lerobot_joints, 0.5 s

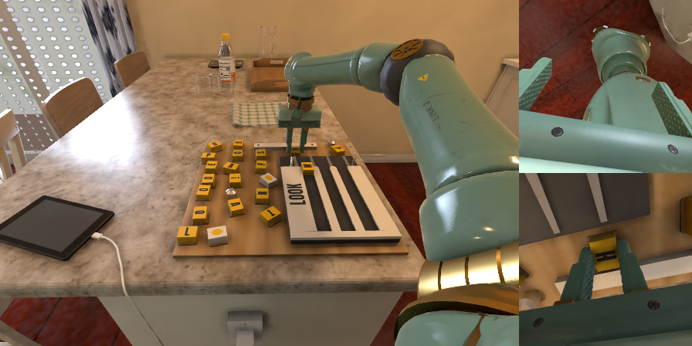R joints -51 125 31 53 152 -88 55, 529 -583 34, 0 1 -100, 70 71 1, 26. L joints 147 46 -86 113 -96 140 -156, 320 189 315, 0 0 -100, 0 -100 0, 110. Torso joints 274. Base. Head -45 36. Camera 154 -62 405, 57 -57 -59, -71 -71 0
{"right_j1.pos": -50.5, "right_j2.pos": 125.1, "right_j3.pos": 30.7, "right_j4.pos": 53.5, "right_j5.pos": 151.7, "right_j6.pos": -88.5, "right_j7.pos": 55.1, "right_grip.pos": 24, "left_j1.pos": 147.5, "left_j2.pos": 45.5, "left_j3.pos": -85.7, "left_j4.pos": 113.5, "left_j5.pos": -96.1, "left_j6.pos": 139.9, "left_j7.pos": -156.3, "left_grip.pos": 100, "t1.pos": 274.1, "forward.pos": 0.0, "left.pos": 0.0, "turn_left.pos": 0.0, "pan.pos": -45.0, "tilt.pos": 36.0}

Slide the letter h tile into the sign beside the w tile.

{"right_j1.pos": -45.3, "right_j2.pos": 124.2, "right_j3.pos": 33.0, "right_j4.pos": 54.2, "right_j5.pos": 151.5, "right_j6.pos": -96.7, "right_j7.pos": 43.4, "right_grip.pos": 0, "left_j1.pos": 147.5, "left_j2.pos": 45.5, "left_j3.pos": -85.7, "left_j4.pos": 113.4, "left_j5.pos": -96.1, "left_j6.pos": 139.9, "left_j7.pos": -156.3, "left_grip.pos": 100, "t1.pos": 274.0, "forward.pos": 0.0, "left.pos": 0.0, "turn_left.pos": 0.0, "pan.pos": -44.9, "tilt.pos": 36.0}
